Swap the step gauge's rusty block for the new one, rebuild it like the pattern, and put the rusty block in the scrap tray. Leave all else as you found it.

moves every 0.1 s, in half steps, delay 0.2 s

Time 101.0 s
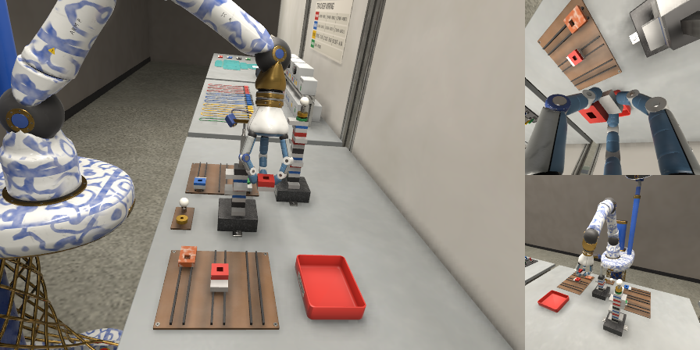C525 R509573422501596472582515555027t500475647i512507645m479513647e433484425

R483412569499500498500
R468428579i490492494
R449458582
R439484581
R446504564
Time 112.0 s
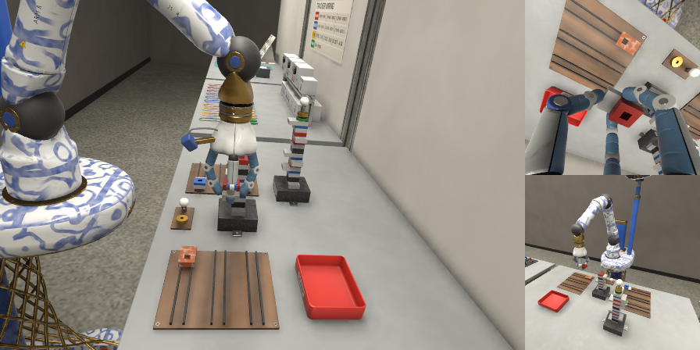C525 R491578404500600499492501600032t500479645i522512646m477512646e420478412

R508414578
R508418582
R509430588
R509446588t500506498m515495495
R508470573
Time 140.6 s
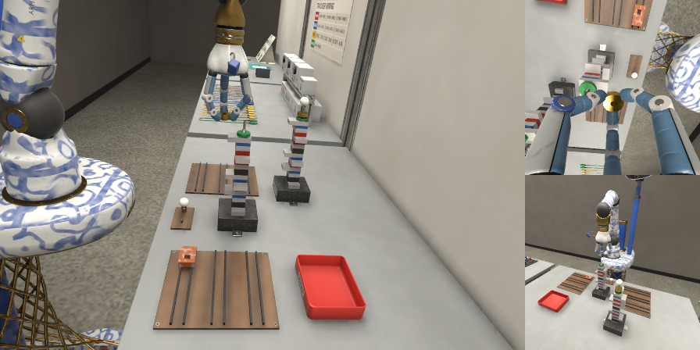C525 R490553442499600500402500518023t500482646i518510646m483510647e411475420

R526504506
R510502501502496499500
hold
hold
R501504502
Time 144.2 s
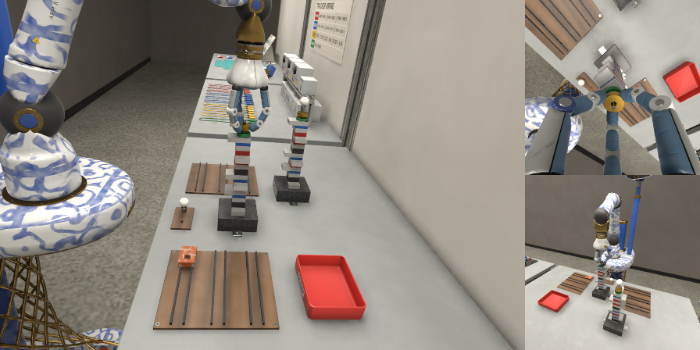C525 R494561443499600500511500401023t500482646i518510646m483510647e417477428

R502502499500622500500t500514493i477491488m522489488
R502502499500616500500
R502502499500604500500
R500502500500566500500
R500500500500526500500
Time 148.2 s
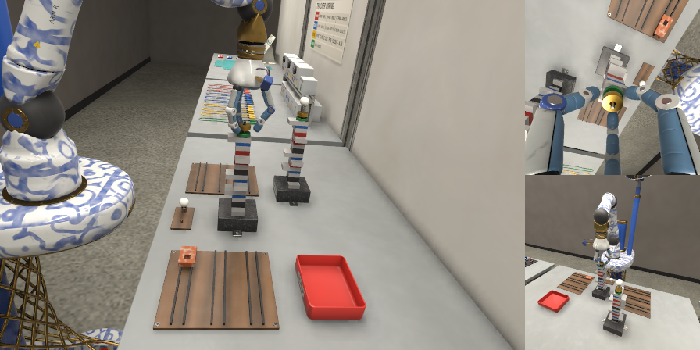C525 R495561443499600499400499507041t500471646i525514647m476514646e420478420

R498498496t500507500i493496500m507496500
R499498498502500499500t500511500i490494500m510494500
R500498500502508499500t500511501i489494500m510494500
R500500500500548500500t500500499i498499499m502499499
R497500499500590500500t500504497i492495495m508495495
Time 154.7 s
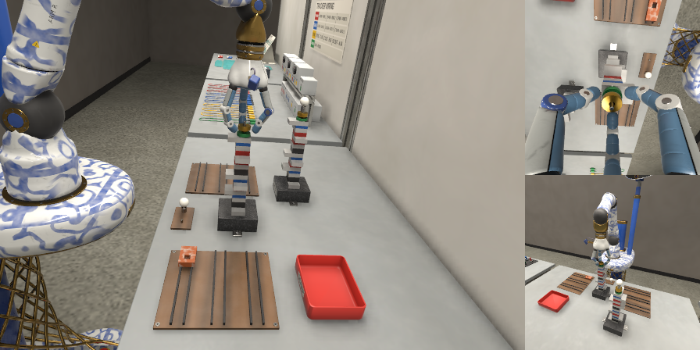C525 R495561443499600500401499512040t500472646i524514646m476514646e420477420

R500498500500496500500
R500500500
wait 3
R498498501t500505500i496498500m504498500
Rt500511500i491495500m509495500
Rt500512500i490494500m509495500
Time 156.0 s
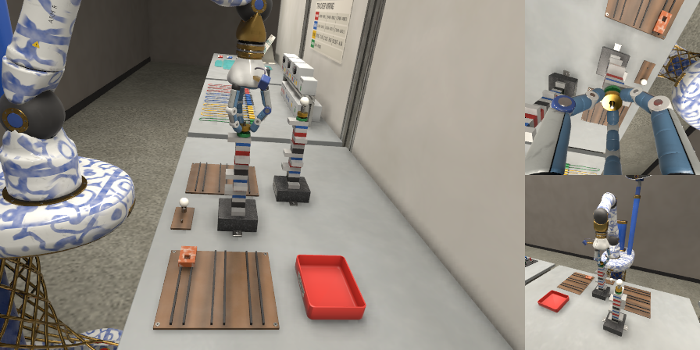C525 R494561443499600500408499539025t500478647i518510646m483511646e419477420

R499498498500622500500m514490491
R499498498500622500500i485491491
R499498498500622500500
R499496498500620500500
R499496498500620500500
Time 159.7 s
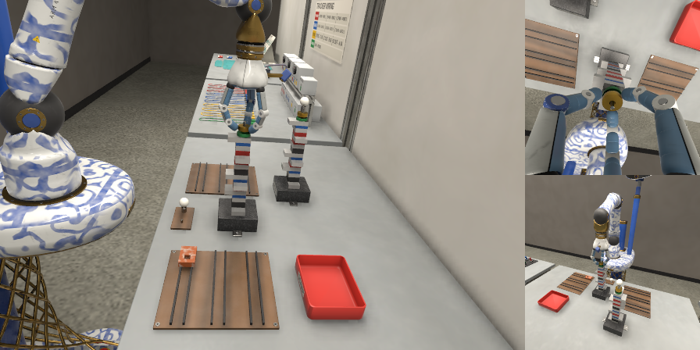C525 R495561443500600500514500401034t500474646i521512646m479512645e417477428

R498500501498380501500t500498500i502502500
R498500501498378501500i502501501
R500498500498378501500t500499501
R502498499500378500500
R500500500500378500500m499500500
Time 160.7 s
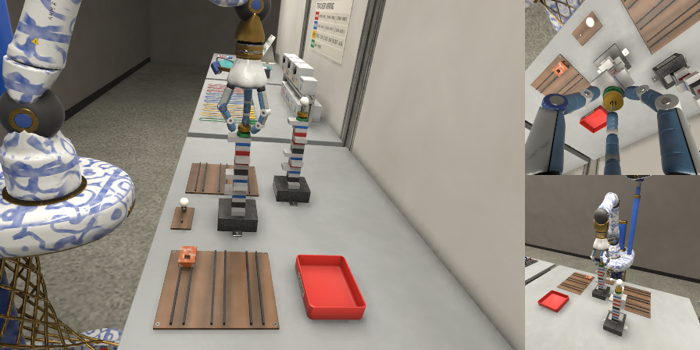C525 R495561443500600500578500563041t500472647i525514647m475514646e418477424

R500500500498378501500
R500500500501380502500
R500500500501380502500
R500500500500378500500
R500500500499378498500
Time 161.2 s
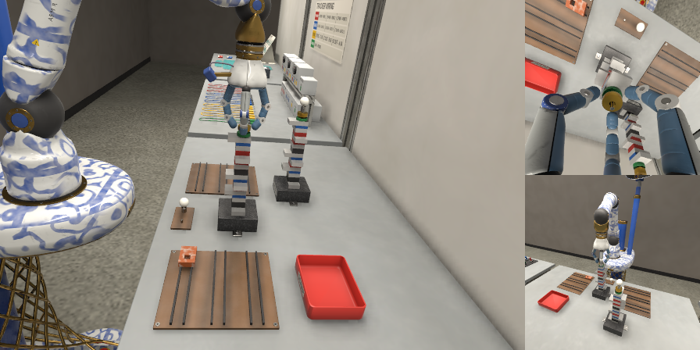C525 R494561443499600500468500595041t500472647i525514647m475514646e419477422

R500498500499380498500
R500498500498384501500
R500500500498396501500
R500500500500434500500
hold
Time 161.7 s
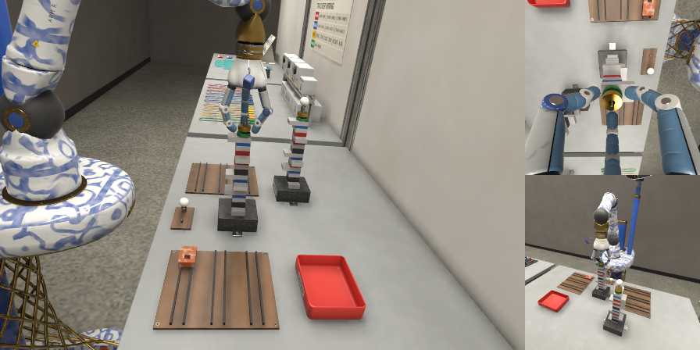C525 R494561443500600500404500527041t500472647i525514647m475514646e419477420

R499500498500496500500
R500500500
Rt500504500i497498500m502499501
R500500500t500509500i492496500m507497501
Rt500513500i489494500m510494500
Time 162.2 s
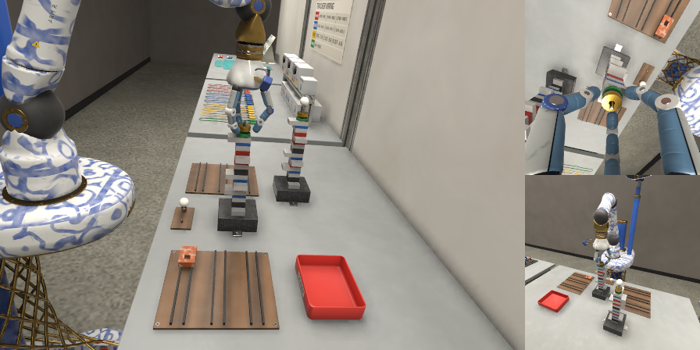C525 R494561443500600500400500507039t500472647i524514647m476514646e419477420

Rt500506500i492496500
R499500498500508500500t500504497i496497497m505497497
R499500498500546500500t500510494i489493492m511494493
R500500500500590500500t500516491i482489488m517490489
R500498500502614499500t500514493i484491491m515491491
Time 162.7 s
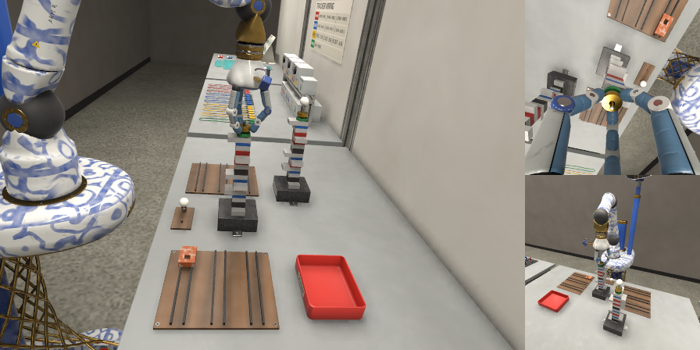C525 R495562443500600500402500520025t500479647i517510646m483510646e419477420

R499498498502620499500t500515493i483489490m516490491
R499498498500622500500
R499498498501622502500
R499498498500620500500
R499498498500620500500
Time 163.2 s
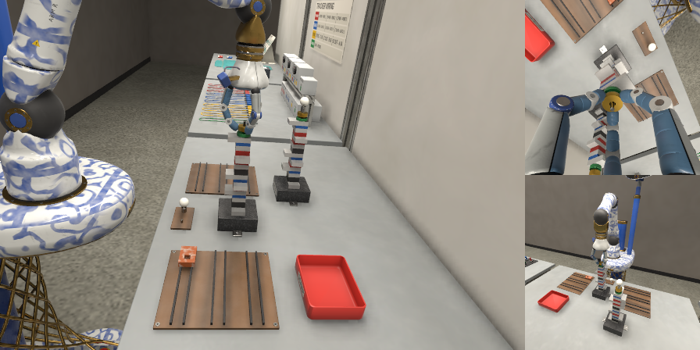C525 R495562443500600500482500598023t500480646i517510646m483510646e419477422

R499498498500622500500
R499498498502622499500
R499498498502622499500
R499496498500622500500
R500498500500622500500
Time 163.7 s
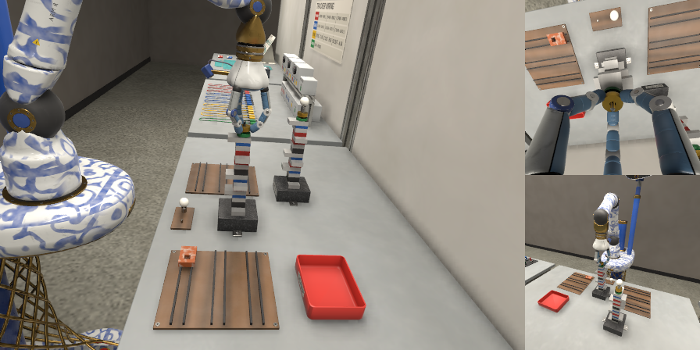C525 R495562443500600500573500568023t500481646i517511646m484511646e418477424

R500498500500622500500
R499496498502622499500
R499498498502620499500
R499498498500620500500i482488489m514489491
R500496500500622500500
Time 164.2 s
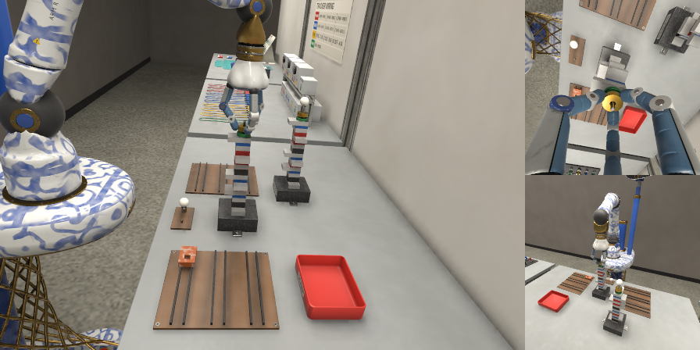C525 R495562443500600500594500465023t500480646i517510646m484510646e418477426

R500496500500622500500
R500498500500622500500
R500498500500622500500
R499496498499622498500
R499496498499620498500
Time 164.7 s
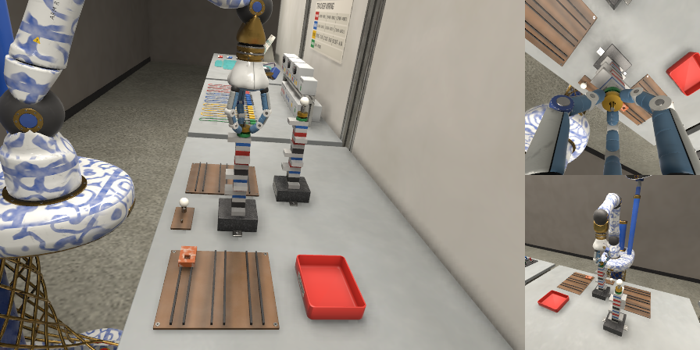C525 R495562443499600500499500400023t500480646i517510646m484510646e418477428

R500498500500620500500
R502498499500616500500e497502515
R501496497500606500500
R500496500500566500500i484488490
R499498498500526500500
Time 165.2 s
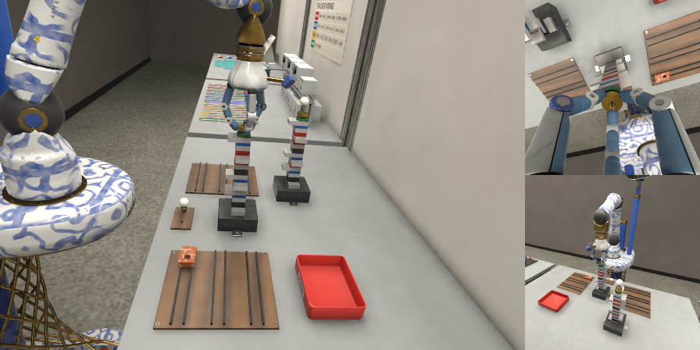C525 R495562443500600500418500442023t500480646i517510646m483510646e417478431

Rt500512494i487489492m512491493
Rt500513493i486489491m513491492
Rt500511495i488491493m511492494
R502496499t500504499i496497498m504498498
R502496499500492500500t500500501i500501500m500501500
R500496500499454498500t500499500i501501500m499501500
R500498500499414498500t500498500i502500500m499501500
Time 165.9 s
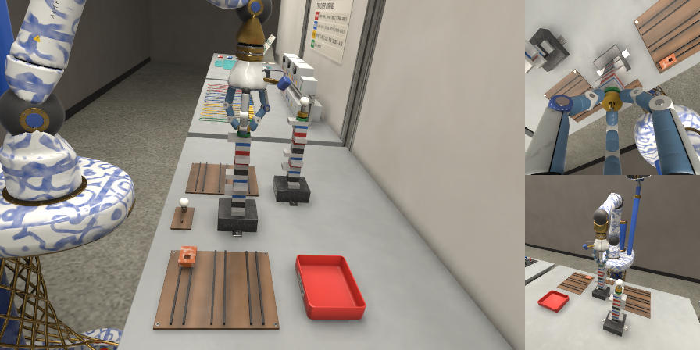C525 R495562443499600500413500451025t500479646i517510646m482510646e417478431

R499500498500392500500t500498499i502500499m499501499
R500500500498386501500t500495500i505502500m496503500
R500500500498386501500t500495500
R498498501500384500500i504502501m496502501
R500500500501384502500
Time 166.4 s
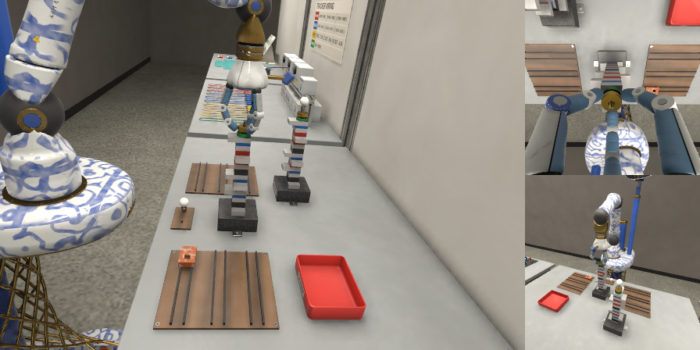C525 R495562442500600499487499401035t500473647i522513646m478513646e417477429

R500500500500384500500i502501501
R500500500500384500500m499501500
R499498498500384500500
R499500498498384501500
R500500500498384501500
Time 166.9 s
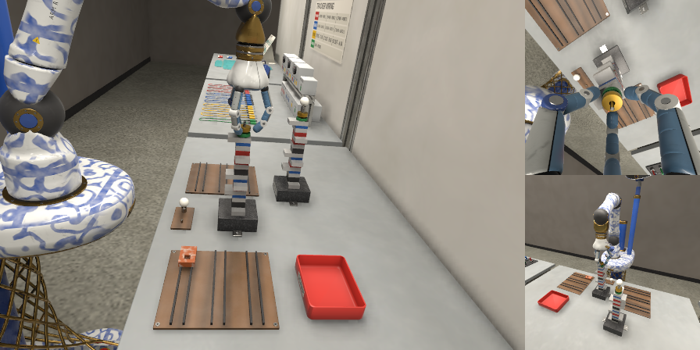C525 R495561442500600500581500441040t500472647i524514647m476514646e418477427

R501500502498384501500
R500500500500386500500
R500500500500386500500
R500500500500384500500
R500500500498384501500
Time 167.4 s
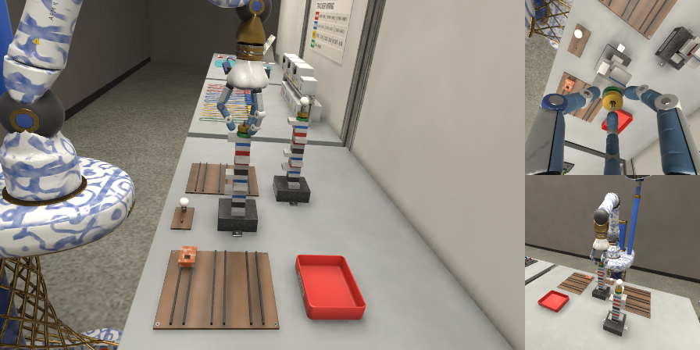C525 R495562443500600500591500541040t500472647i524514647m475514646e418477425

R500500500498384501500
R500500500498384501500
R500500500500384500500
R498500501500384500500
R497498499498386501500
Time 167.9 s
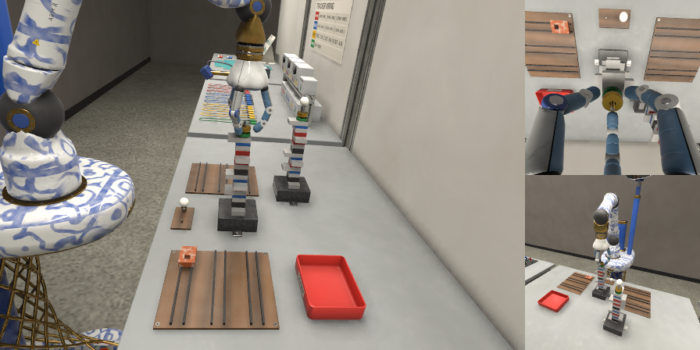C525 R495562443500600500519500598040t500472647i525514647m475514646e419477423

R500498500498390501500
R500500500500400500500
R500500500500438500500
R499498498500476500500
R500500500
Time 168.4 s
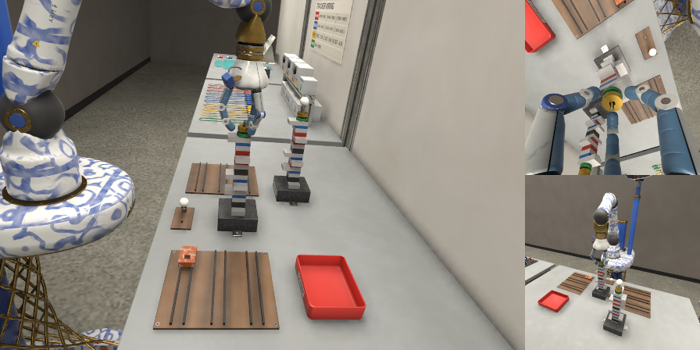C525 R494562443500600500431500572040t500472647i525514647m475514646e419477421

hold
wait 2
R500498500t500506500i495497500m505497500
R500496500t500511500i490494500m509494500
Rt500512500i489494500m510494500
R500498500500508500500t500502499i496498498m503498499
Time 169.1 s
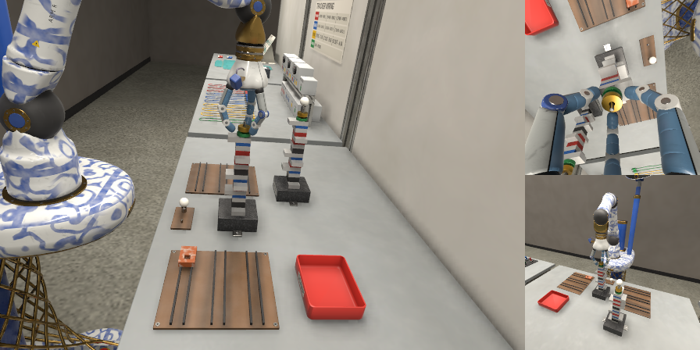C525 R494561443500600500427500569031t500477647i521512647m479512647e419477421

R498500501500544500500t500509495i489494493m511494493
R499500503500584500500t500518489i478487485m522487485
R500500500500608500500t500524487i473485481m527483481
R500498500500614500500t500523487m525483482
R500498500502614499500t500522488i474487483m524481483
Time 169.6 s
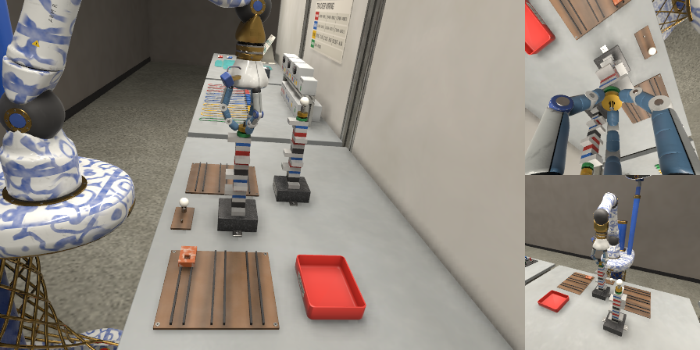C525 R494562443500600500461500592023t500480646i517508645m484511645e419477422

R500498500502614499500i474488483
R500496500500616500500m523480482
R502498499500616500500
R501498497500616500500
R499496498502616499500
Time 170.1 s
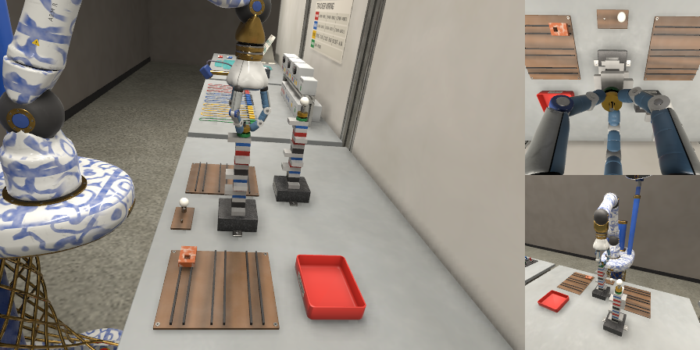C525 R494562443499600500560501580022t500480645i516508645m484512645e419477424

R499498498502616499500i474488483m523479482
R499498498500614500500
R499496498500606500500
R499496498500596500500
R498496496500580500500i474489483m523478482
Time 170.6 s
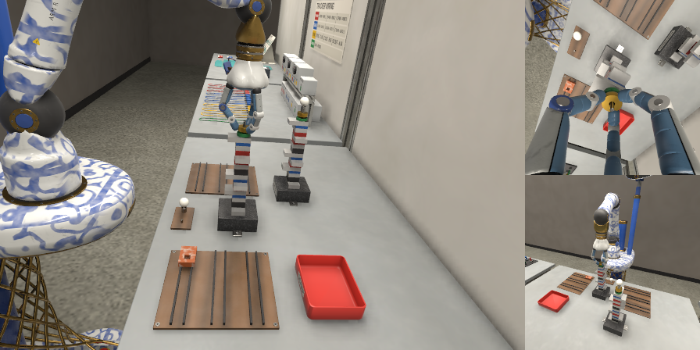C525 R495562443499600500599500488022t500481645i516508645m484512645e418477426

R498498496500568500500
R497496499502562499500
R496496497502562499500
R497496499500562500500m522477481
R497496499500562500500
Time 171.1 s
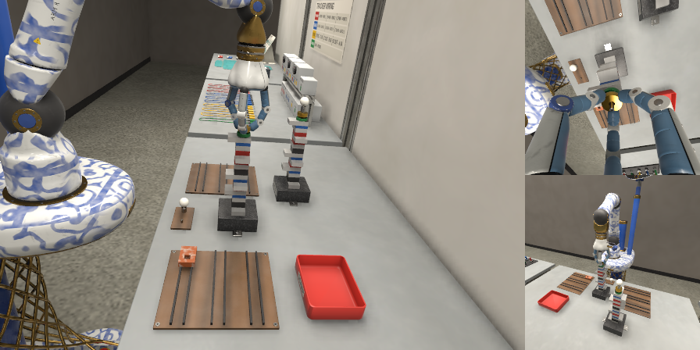C525 R495562443500600501565501424022t500481645i516508645m484511645e418477427

R497496499500562500500
R497496499500560500500
R497496499500560500500
R497496499500554500500i474490484m522476481
R497496499500534500500
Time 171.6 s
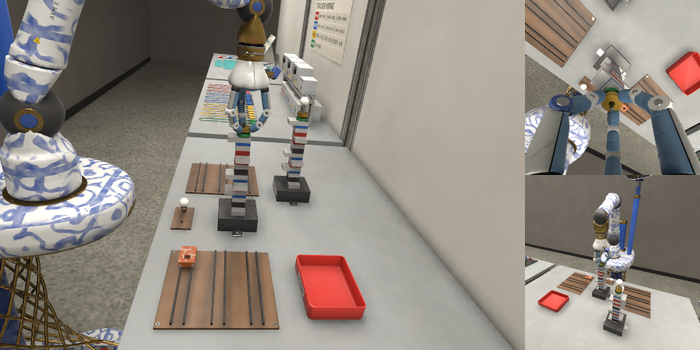C525 R495562443500600500515500401022t500480645i516507645m484511645e418477428

R496496502500514500500
Ri473493484m521475481
hold
R498498501t500517491i479495489m519481486
Rt500506497i492498497m506493496
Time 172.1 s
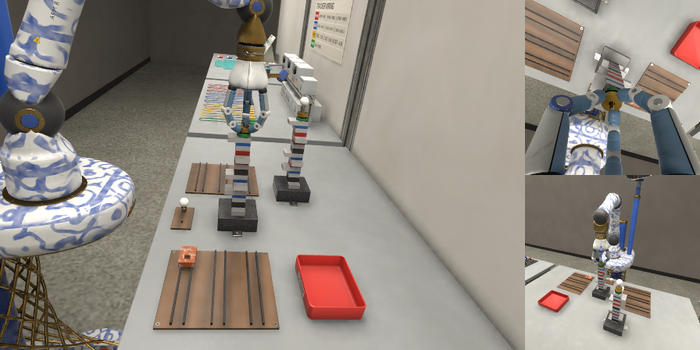C525 R495562443500600500500500400022t500480645i517507645m485513645e418477428

R500500500t500499500i501500500m499500500
Rt500499500
Rt500498500i501501500m498500500
Rt500498500i501502500m498500500
R500496500t500494500i505505500m495501500
R498476501i506506500m493501500
R492458498500498500500t500496501i505505501m494501501
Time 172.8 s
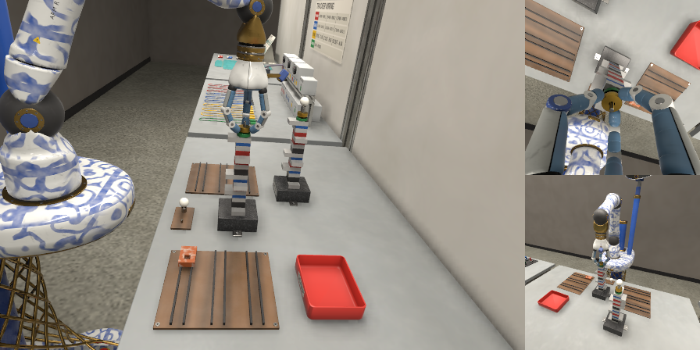C525 R495562443500600500499500400030t500476646i520509645m481514646e418477428

R458464486500492500500t500498501m496500501
R425486475498486501500i501502501
R405514472498482501500
R403542477501478502500
R412566489499476503500
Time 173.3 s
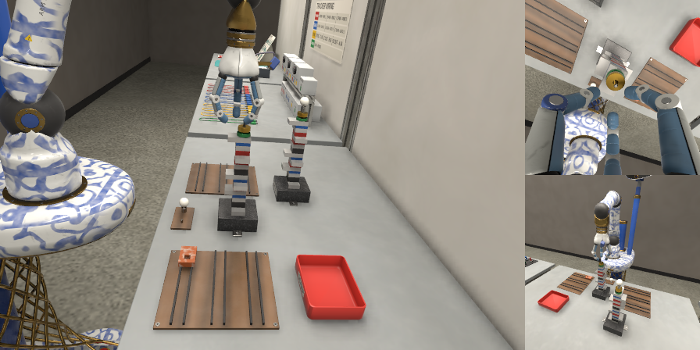C525 R484556439500600500506500400041t500472647i525514646m475515647e405473422

R427582499498476501500
R444596510498476501500
R459604518501478502500
R473608526501480502500
R480608529500480500500
